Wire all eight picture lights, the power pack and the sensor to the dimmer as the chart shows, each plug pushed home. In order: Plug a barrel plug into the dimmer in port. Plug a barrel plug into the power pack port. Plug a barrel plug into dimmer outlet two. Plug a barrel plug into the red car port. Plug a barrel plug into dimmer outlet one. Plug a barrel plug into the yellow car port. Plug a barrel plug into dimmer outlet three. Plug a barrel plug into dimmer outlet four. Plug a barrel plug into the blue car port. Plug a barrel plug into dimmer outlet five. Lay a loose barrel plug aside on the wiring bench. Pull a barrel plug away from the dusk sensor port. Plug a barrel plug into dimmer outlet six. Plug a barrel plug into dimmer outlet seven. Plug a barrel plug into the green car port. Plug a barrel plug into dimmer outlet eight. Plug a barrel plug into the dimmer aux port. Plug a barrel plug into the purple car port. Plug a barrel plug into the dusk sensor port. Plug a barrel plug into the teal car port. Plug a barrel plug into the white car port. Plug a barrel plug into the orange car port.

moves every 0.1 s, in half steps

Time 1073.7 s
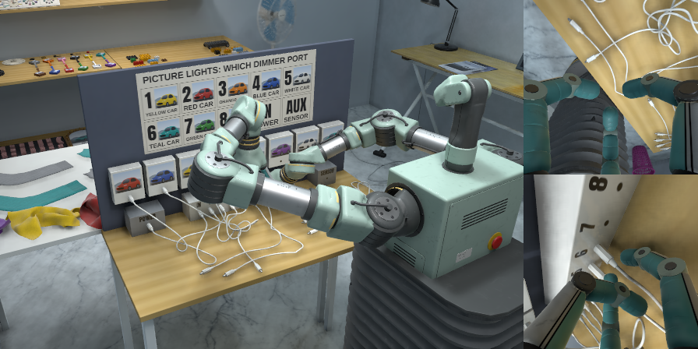C528 R502717627453576545523559423031t500528603i519510646m482510647e595650617 L491676559500600499455500589028t500522633i519489632m481489632e476625491

R527444490
R545432490500498502500
R565426494498498501500
R585430503495496503500
R596438510491494504500
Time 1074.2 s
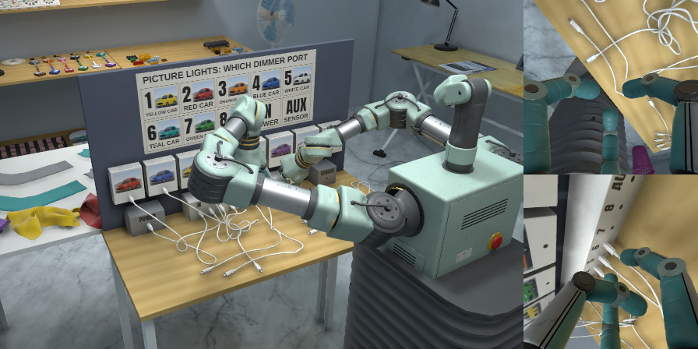C528 R515702626451576543524558422031t500528603i519510646m482510647e605638623 L491676559500600500455500589028t500522633i519489632m481489632e476625491

R603448518490492506500e609466554
R602452521488492507500
R603456524488492507500
R603458524488490507500
R603456524488490507500e631492530
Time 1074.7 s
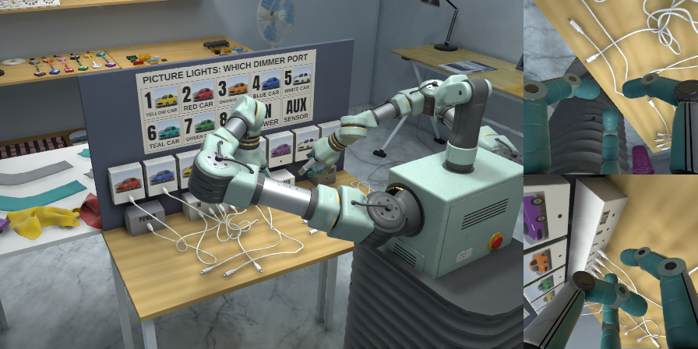C528 R537692631444577532526553419031t500528603i519510646m482510647e632633635 L491676559500600499455500589028t500522633i519489632m481489632e476625491

R603454524488490507500
R602450521486490507500
R600448519486490509500
R601448517486488509500
R601448517486488509500e628500487
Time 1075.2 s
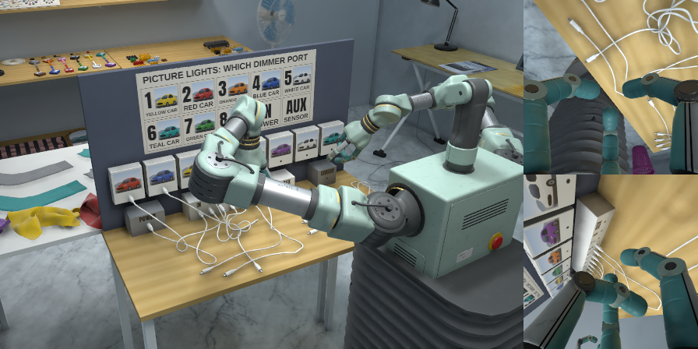C528 R560682636437575520529546416031t500528603i518510646m482510647e663632638 L491676559500600500455500589028t500522633i519489632m481489632e476625491

R598446519486486509500
R594446518484486509500
R583452515486488509500
R567462511488490507500
R540476505
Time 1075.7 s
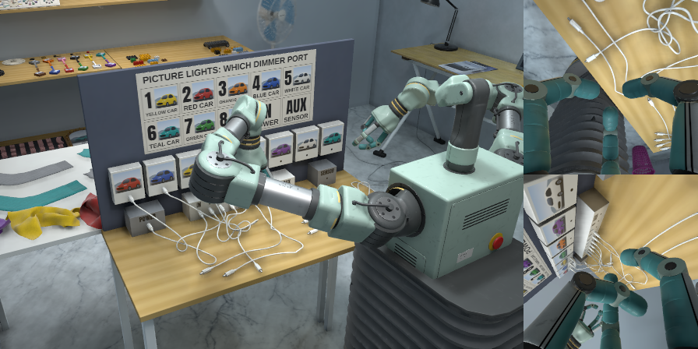C528 R578671639431572506534539415031t500528603i518510646m482510647e688634633 L491676559499600499455500589028t500522633i519489632m481489632e476625491

R518490500496496501500
hold
R500498498
hold
L504498501
L517502514
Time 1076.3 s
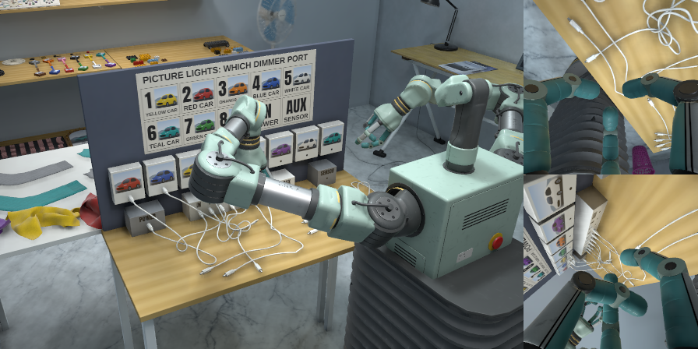C528 R579671639431572504535538415031t500528603i518510646m482510647e690634632 L491676559499600499455500589028t500522633i519489632m481489632e476625491

L534510530500498500500
L554520551
L565530564500496500500
L572538570
L572542570500496500500
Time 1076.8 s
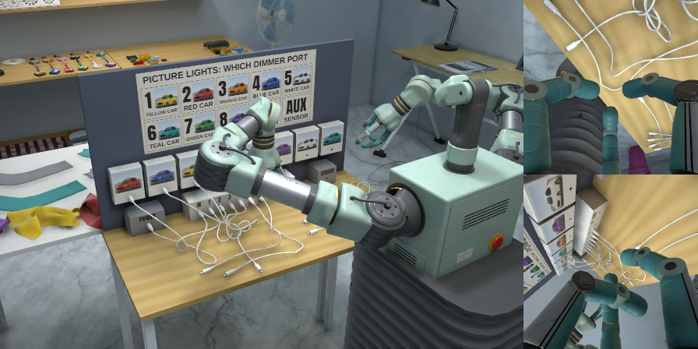C528 R579671639431572504535538415031t500528603i518510646m482510647e690634632 L502682570499600499453501589028t500522633i519489632m481489632e477626505

L571548566
L570552563502496499500
L566558560
L562560560502496500500
R500498498 L560564559
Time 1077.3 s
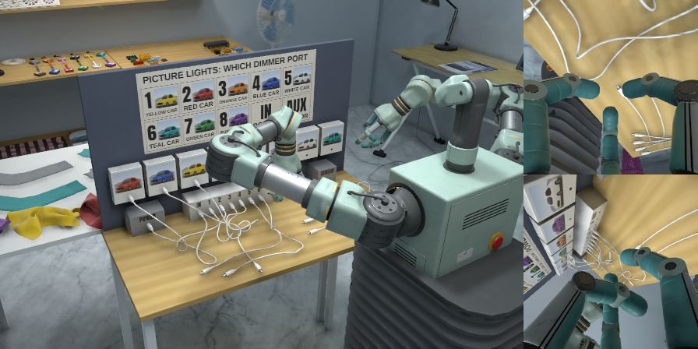C528 R579671639431572504535538415031t500528603i518510646m482510647e690634632 L517694585500600499451501587028t500522633i519489632m481489632e481632526

L559566557
L558572552500498498500
L556574550
L551580547502496499500
L546582541502498500500
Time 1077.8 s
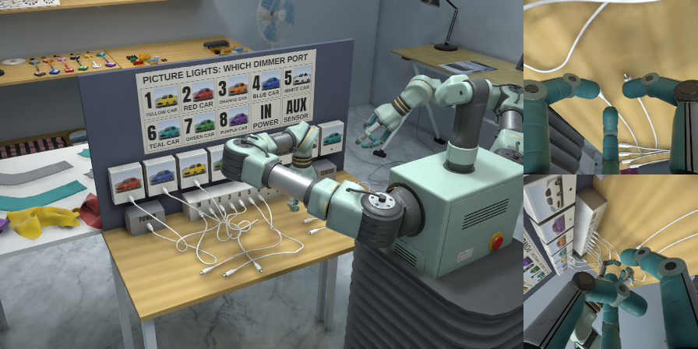C528 R579671639431572504535538415031t500528603i518510646m482510647e690634632 L530711598500600499450501586028t500522633i519489632m481489632e488642543

L537576533
L530562523
L516538512
hold
hold
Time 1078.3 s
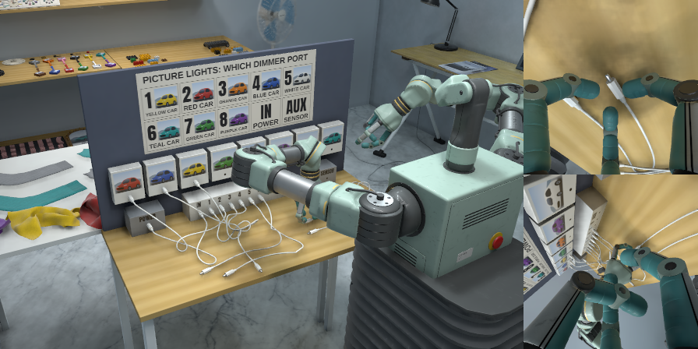C528 R579671639431572504535538415031t500528603i518510646m482510647e690634632 L536724604500600499449501586028t500522633i519489632m481489632e493651550

hold
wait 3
L499496498
L497496497
hold
hold
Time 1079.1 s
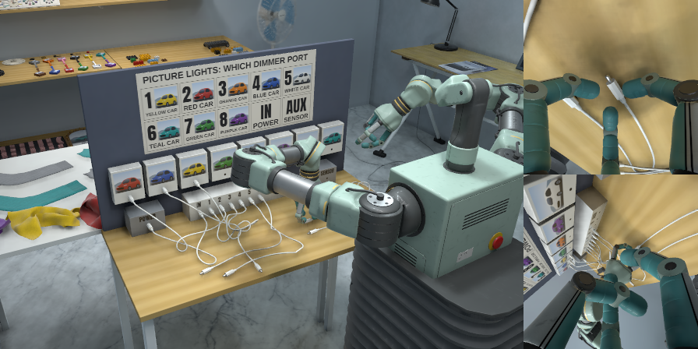C528 R579671639431572504535538415031t500528603i518510646m482510647e690634632 L535724604500600499449500586028t500522633i519489632m481489632e493651550

hold
L500510498500498500500
L502520499
L503524497
L500518498
L500512498
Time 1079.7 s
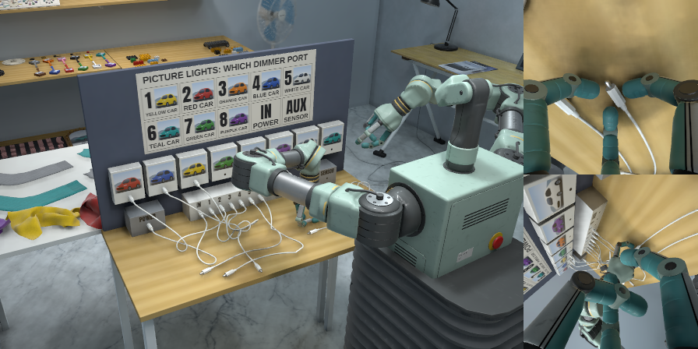C528 R579671639431572504535538415031t500528603i518510646m482510647e690634632 L536727604500600499449501586028t500522633i519489632m481489632e493653550

L500508498
hold
hold
hold
Lt500494500i496502500m504503500
hold
